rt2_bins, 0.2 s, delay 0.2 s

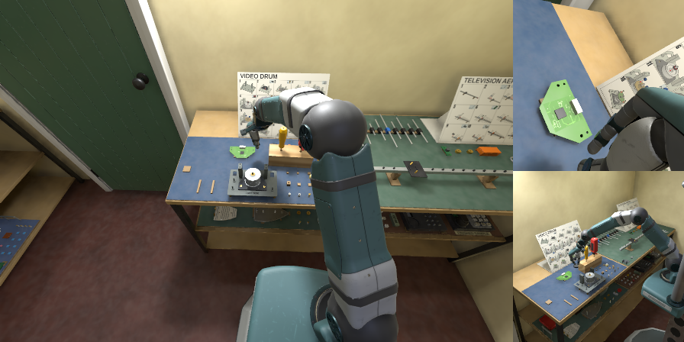R 615 296 109, -13 -14 -98, 84 52 -18, 2, tips 15 34 125, 16 59 126, 6 44 74. Base. Head 10 53. Camera 13 186 729, 59 11 -80, 18 -98 0

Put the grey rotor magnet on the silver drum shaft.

0 145 130 121 123 132 131 254 128 128 128 128 128 128 128 128 128 128 128 128 128 128
